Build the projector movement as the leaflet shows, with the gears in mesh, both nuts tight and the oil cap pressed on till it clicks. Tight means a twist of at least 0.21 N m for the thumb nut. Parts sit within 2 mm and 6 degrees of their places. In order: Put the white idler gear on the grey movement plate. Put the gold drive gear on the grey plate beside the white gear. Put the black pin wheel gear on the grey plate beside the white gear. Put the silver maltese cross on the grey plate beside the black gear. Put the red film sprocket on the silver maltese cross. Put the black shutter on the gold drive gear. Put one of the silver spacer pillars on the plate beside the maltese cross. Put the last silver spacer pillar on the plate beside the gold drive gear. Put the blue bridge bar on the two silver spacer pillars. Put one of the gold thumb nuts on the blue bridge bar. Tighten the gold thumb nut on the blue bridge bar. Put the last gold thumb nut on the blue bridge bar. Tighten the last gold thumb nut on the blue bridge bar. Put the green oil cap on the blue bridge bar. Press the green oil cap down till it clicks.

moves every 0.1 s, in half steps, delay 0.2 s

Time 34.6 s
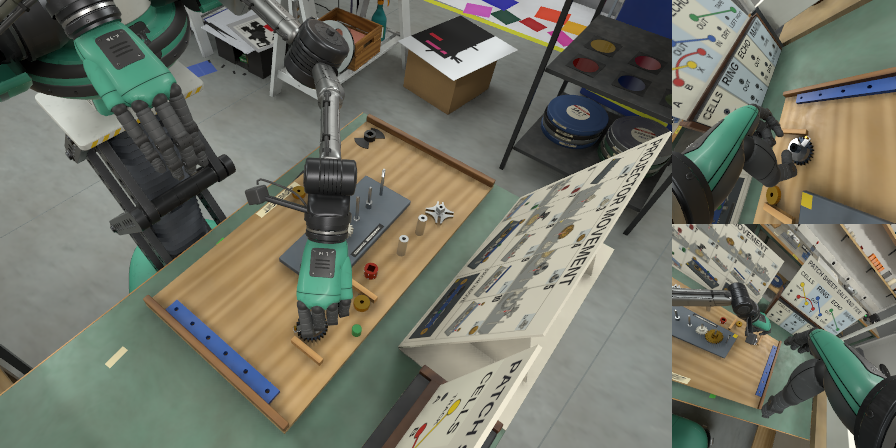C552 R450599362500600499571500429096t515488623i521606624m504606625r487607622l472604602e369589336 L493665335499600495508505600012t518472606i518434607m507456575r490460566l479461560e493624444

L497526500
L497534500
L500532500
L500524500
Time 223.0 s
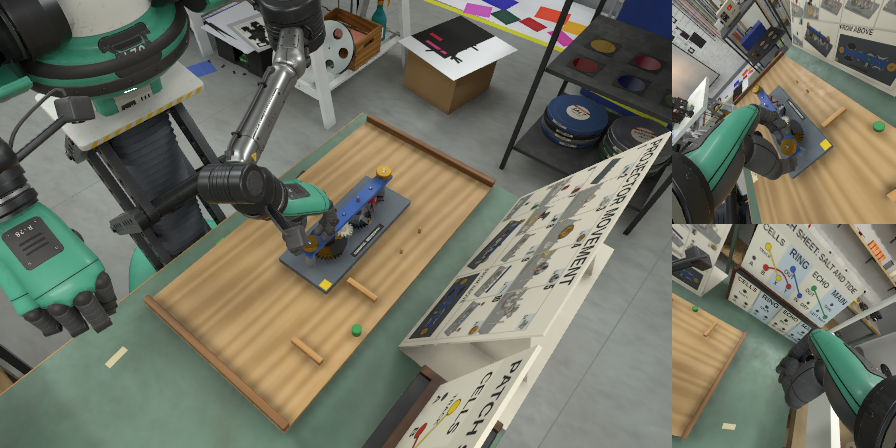C552 R439615311500600500571500430000t521544580i517548624m506544575r490540566l478538559e342595338 L491656363500600500432500427034t515478624i524429625m507428625r490460566l479461560e483597428

L502496499498474501500e470500486
hold
hold
hold
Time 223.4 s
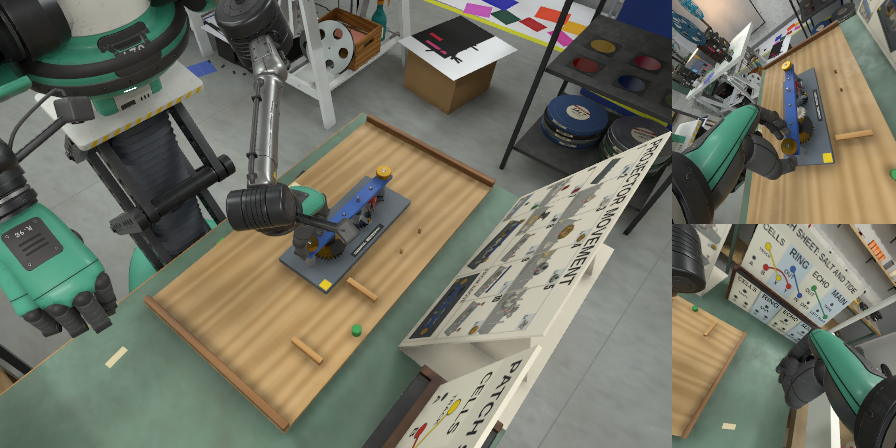C552 R439615311500600500571500430000t521544580i517548624m506544575r490540566l478538559e342595338 L491656363500600500469500405034t515478624i524429625m507428625r490460566l479461560e470596421

Lt500495500i500504500m500504500
hold
Lt500495500i500504500m500504500
Lt500496500i500504500m500504500
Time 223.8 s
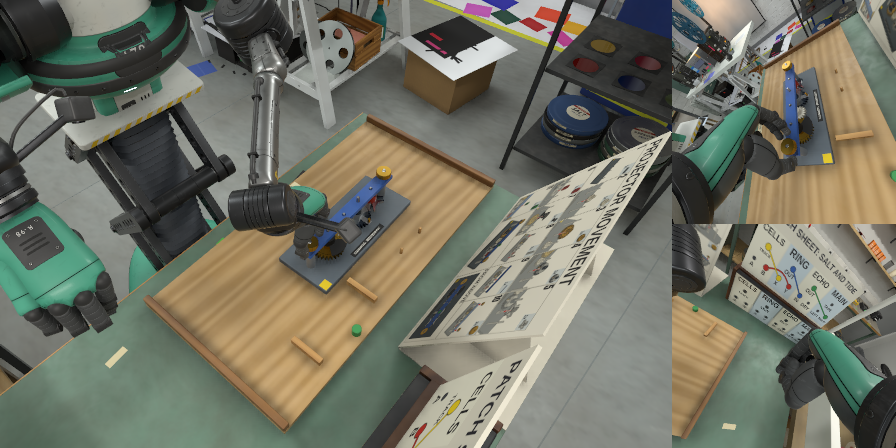C552 R440615311500600500571500430000t521544580i517548624m506544575r490540566l478538559e342595338 L491656363500600500469500405033t515477624i524429625m507429625r490460566l479461560e470596421

Lt500496500i500504500m500504500
Lt500501500i500504500m500504500
Lt500498499i499500500m499500500
Lt501486496i499505498m499505498r500499498l500500499
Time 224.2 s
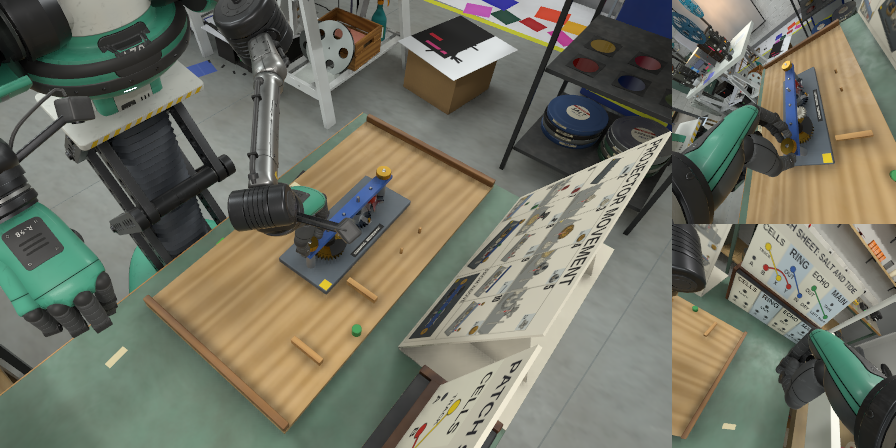C552 R439615311500600500571500430000t521544580i517548624m506544575r490540566l478538559e342595338 L491655363500600500469500405023t515473625i524435625m507435625r490460566l479461560e470596421

Lt503474492i499510497m499510496r500500497l500500497
Lt504467487i498515495m500514494
L500498503500508500500r500500497l501500497
L500498503500522500500i498516495m500514494r500500497l501499498
L501500504500548500500i498516495l501499498e550492526
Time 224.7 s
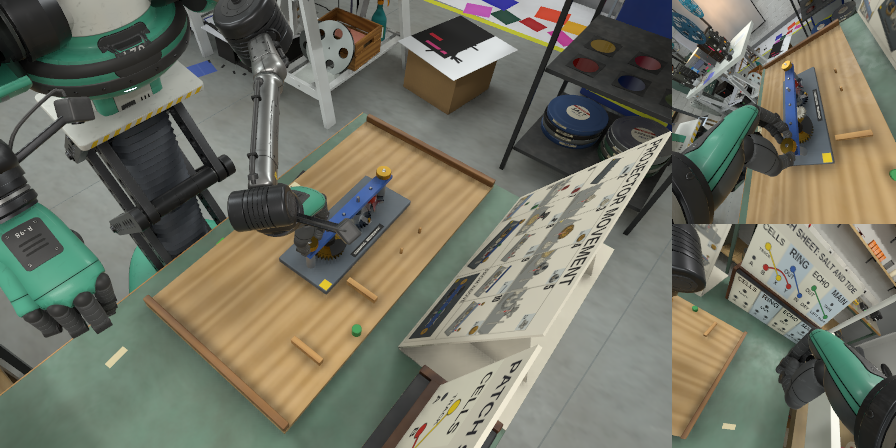C552 R439615311500600500571500430000t521544580i517548624m506544575r490540566l478538559e342595338 L491656363500600500468500405019t515470624i524435625m506436625r490460563l479461557e470596421

L503500503500578500500r500500497l500500498e571500542
L503498500499598498500t502469487i497515495l500500498
L503498500499606498500
L503498500500608500500r500499498l500499498
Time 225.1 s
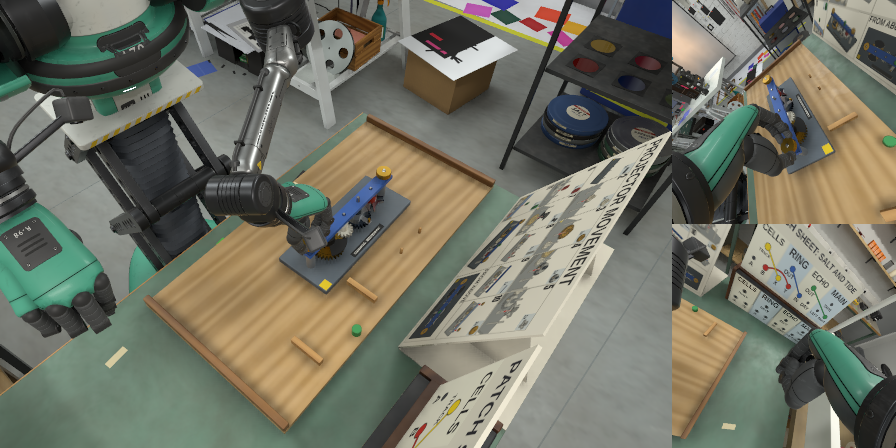C552 R439615311501600500571500430000t521544580i517548624m506544575r490540566l478538559e342595338 L491656363500600500432500427018t516470624i524436625m506437624r490460560l479460554e480594426

L503500500500606500500
L503500500500606500500
L503498500500606500500t502469487r500499498l500499499
L503498500500608500500
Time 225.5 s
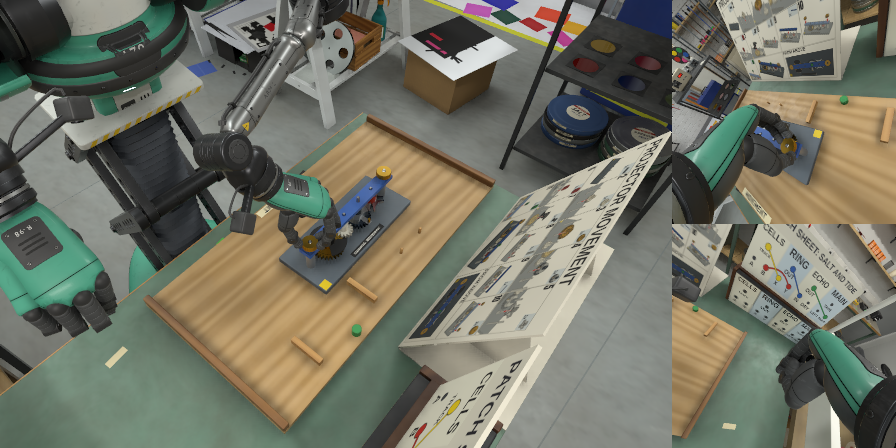C552 R439615311500600500571500430000t521544580i517548624m506544575r490540566l478538559e342595339 L491656363500600500400500495018t516470624i524436625m506437625r490459558l478459552e494589438

L502500499500608500500
L500500500498606501500r499498499e540500581
L500500500498606501500
L500500500498602501500e523504559
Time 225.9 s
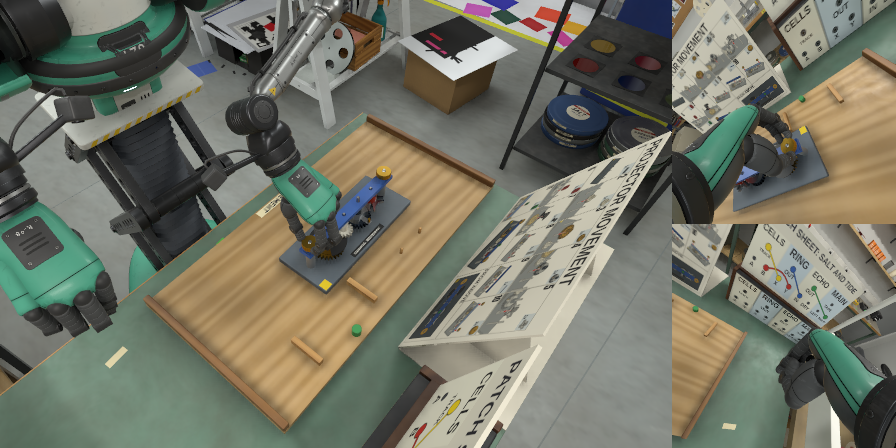C552 R440615311500600500571500430000t521544580i517548624m506544575r490540566l478538559e342595338 L491656363500600500425500566018t516470624i524436625m506437625r490458556l478458551e505587454

L500498500497594500500
L500498500497586500500
L499498498498580501500
L499498498498578501500
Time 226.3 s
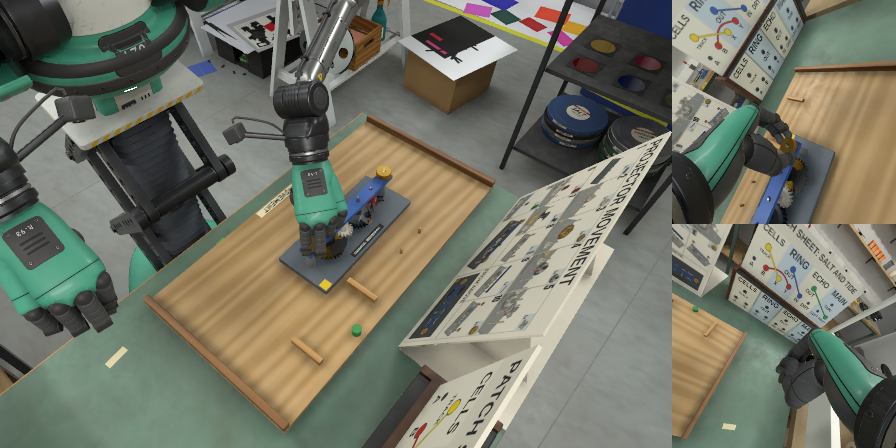C552 R440615311500600500571500430000t521544580i517548624m506544575r490540566l478538559e342595338 L491656363500600500485500599018t516470624i524436625m506436625r489457556l478458551e510588467

L499498498500582500500e500558490
L499498498500588500500t501470488e491578471
L499500498500594500500
L500500500500602500500
